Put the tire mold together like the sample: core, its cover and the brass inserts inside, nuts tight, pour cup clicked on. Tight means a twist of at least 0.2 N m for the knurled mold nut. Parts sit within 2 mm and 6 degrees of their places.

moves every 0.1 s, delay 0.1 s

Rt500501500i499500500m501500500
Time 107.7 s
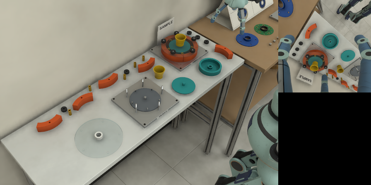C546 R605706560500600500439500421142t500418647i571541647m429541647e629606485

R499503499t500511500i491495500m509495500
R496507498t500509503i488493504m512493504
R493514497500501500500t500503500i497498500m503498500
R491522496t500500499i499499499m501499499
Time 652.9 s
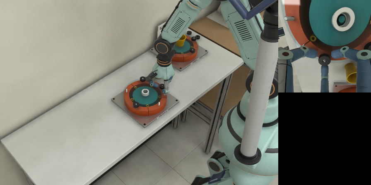C546 R528757506500600501474499597035t500474633i522513633m478513632e567619487

hold
hold
Rt500505500i496498500m504497500
Rt500512500i490494500m510494500
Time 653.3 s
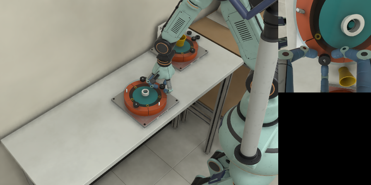C546 R528757506500600501454499589035t500474633i522513633m478513632e567619487

Rt500512500i490494500m510494500
Rt500510500i491495500m507496500
Rt500499498i497498497m503498497
Rt500504495i491495493m509494493
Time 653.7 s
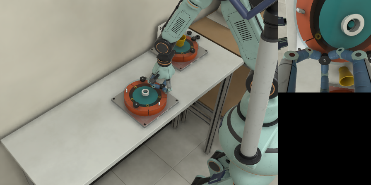C546 R528756506500600501454500589018t500484634i515508634m485509634e567619487

Rt500510492i484491488m516490488
Rt500512493i483491488m517490488
hold
hold
hold
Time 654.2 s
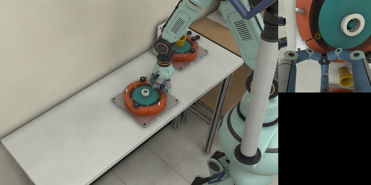C546 R528757506500600501454500589013t500485632i512506632m487508632e567619487

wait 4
R500499500500504500500
R500499500500509500500
R500499500500512500500
R500499500500512500500
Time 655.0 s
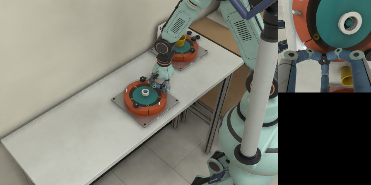C546 R528757506500600500462500592013t500485632i512505632m487509632e567619487

R500499500500512500500t500507495i487497492m511490491
R500499500500512500500
R500499500500512500500t500509495i485497491m512488490
R500499499500513500500t500510494i483497489m513487489
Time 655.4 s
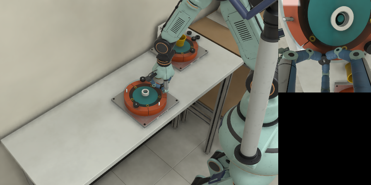C546 R528757506500600500479500598013t500485632i513504632m488510632e567619487

R500499499500513500500i482497488m513486487
R500499500500512500500m513484487
R501499500500509500500i482499488
R501499500500506500500
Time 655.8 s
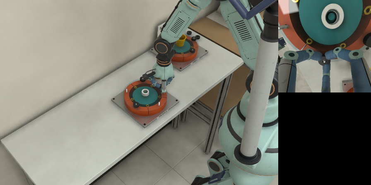C546 R528757506500600500496500600013t500486632i513502632m489512632e567619487

R501499500500505500500i481500489m512482488
R501499500500505500500
R501499500500504500500i481501489m511482487
R501499500500504500500
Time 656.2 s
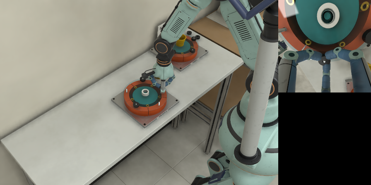C546 R528757506501600500503500600013t500486632i513503632m489511632e567619487

R500499499500505500500
R501499499500505500500t500510493i480502488m511481486
R501499500500505500500
R501499499500505500500m510480486
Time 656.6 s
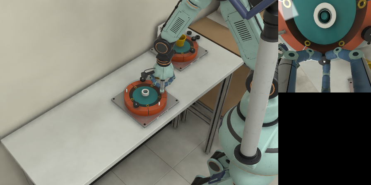C546 R528757506501600500508500600013t500486632i513503632m489511632e567619487

R501499499500505500500
R501499499500504500500i480503489m510479486
R501499499500504500500
R501499499500505500500
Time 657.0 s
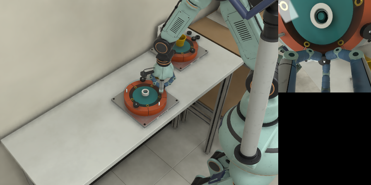C546 R528757506501600500514500599013t500486632i513503632m489511632e567619487

R501499499500505500500
R501499499500505500500
R501500499500505500500
R500500499500498500500i483496488m514485486
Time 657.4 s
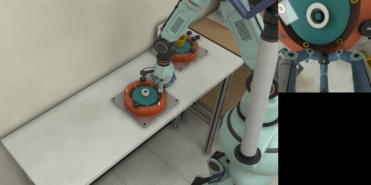C546 R528757507501600500519500598014t500485632i511509632m486506633e567619487

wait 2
R500500499500501500500i484494488m515486486
hold
Rt500506496i490497494m509492493
Rt500501500i499500500m501499500
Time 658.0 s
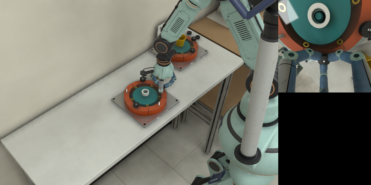C546 R528757507501600500517500598014t500485632i510509632m485506633e567619487

Rt500498500i501501500m499501500
Rt500496500i503502500m497501500
Rt500490501i508505499m493503499
R500500500t500488501i512506499m491505499
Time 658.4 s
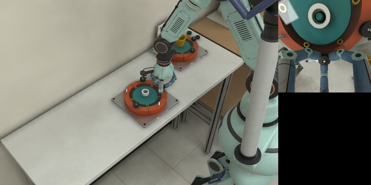C546 R528756506501600500518500598019t500483632i513510633m483508633e567619487

Rt500493500i510504500m493505499
Ri505501500m497503500
Ri501499500
Rm501501500
Ri500499500
hold
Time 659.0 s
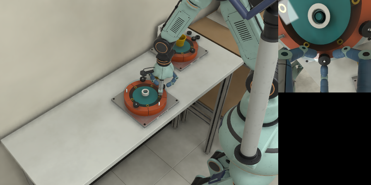C546 R528756506501600500518500598039t500473633i523514632m476514633e567619487

R500499500
R501497500
R501495500
R501492500
R501489501
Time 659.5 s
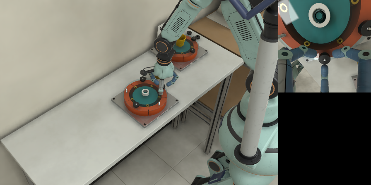C546 R528755506501600500518500598039t500473633i523514632m476514633e568618486

R501488504
R502488507
R503491508
R503495507
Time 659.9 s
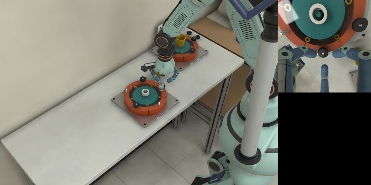C546 R529750508500600500518500598039t500473633i523514632m476514633e572616485

R502497504
hold
R500500500
hold
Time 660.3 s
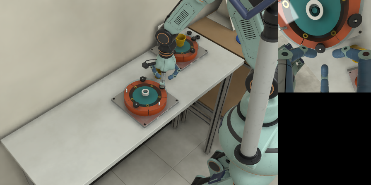C546 R530749510501600500518500598039t500473633i523514632m476514633e573615485

R500500501
R502499502500498500500
R504498505500496500500
R505497509500493500500
R506496513500490500500
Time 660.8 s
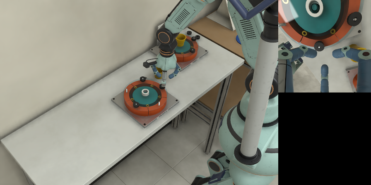C546 R530748511501600500515500599039t500473633i523514632m476514633e574615486

R509495518500487500500
R511494521500485500500
R513494522500483500500
R513494522500482500500
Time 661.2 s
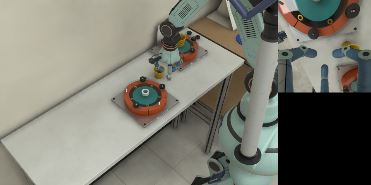C546 R535746519500600500493500600039t500473633i523514632m476514632e576614488

R514494523500482500500
R515494524501482500500
R514494524501482500500
R513494523500482500500
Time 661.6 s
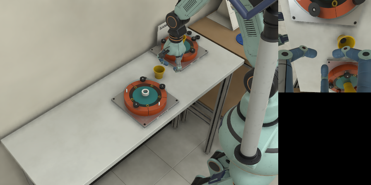C546 R540744528500600500470500595039t500473633i523514632m476514632e580613490

R512495523500482500500
R512497523501482499500
R512499523501482499500
R512500522500482500500
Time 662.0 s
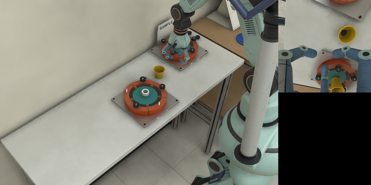C546 R546741540500600500442500581039t500473633i523514632m476514632e582614493

R513500523500481500500
R514499524500481500500
R515498523500482500500
R515498522501482500500
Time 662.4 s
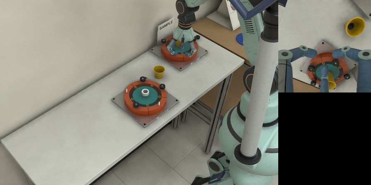C546 R552741550499600499422500562039t500473633i523514632m476514632e584615498

R514499521501482499500
R514498521501482499500
R514497522500482500500
R513497523500481500500
